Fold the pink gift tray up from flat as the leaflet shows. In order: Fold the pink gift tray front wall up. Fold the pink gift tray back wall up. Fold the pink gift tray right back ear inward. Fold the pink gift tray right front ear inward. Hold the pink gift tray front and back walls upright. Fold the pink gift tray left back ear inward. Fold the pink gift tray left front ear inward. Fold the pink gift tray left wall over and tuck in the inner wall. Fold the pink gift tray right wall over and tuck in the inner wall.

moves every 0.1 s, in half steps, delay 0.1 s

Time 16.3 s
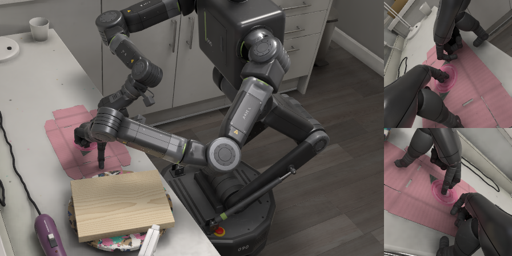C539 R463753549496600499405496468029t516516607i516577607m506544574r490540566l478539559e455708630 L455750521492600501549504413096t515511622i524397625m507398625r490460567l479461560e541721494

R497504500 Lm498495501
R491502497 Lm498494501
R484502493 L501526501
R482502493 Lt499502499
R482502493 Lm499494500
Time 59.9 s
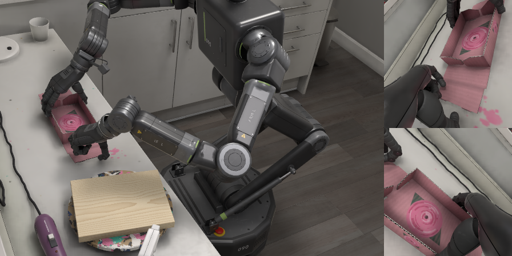C539 R427746565499600500420499440096t515486621i520611620m503608624r487606622l472603603e445695660 L451751518496600501596504473032t516486610i515420611m507457575r490460566l478461560e549723492

L501514501t499498500i500504498m500500499r500500499l501500499
L500508500t500499498i500501499r500500501l501500500
Rt499513503l499499501 L499506504t500497500i501503499r499500500
L495504511t500493499i501506497m500500497r500500498l500499498
L493502516t501498499i500499500m500500501r501500500l500500501
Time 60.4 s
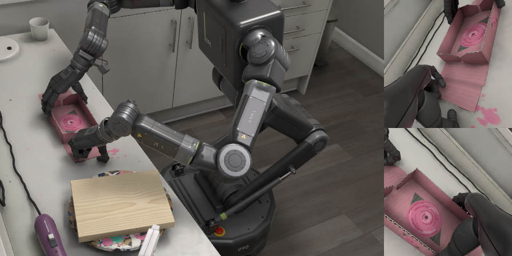C539 R427746565499600500420499440096t515485621i520611620m503608624r487606622l472603603e445695660 L451753518496600501596504474029t515485608i516424608m507457574r490460566l479461559e549724493

L492502517r500500501l500500501
L493500516
Rm501493501r501495502l500498501 L495498514t503500499
L496498513
Li500499500
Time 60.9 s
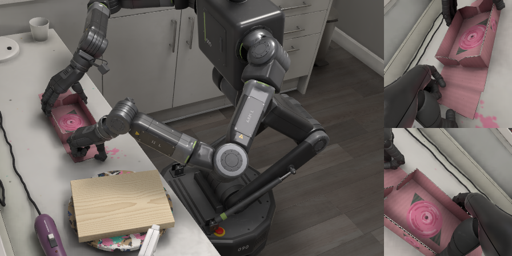C539 R426746565499600500420499441096t514485621i520611620m503608624r487606622l471602603e445695660 L450754521496600501596504474029t513484607i516423608m507457575r490460566l479461560e547725494

Ri501487505l500499500 L497500511t505499499
hold
Lt506499499i500499500
Rt501513503i501486504l500501500 L499498510
Rt501512503i501487504r500496501 L497494511t506499499
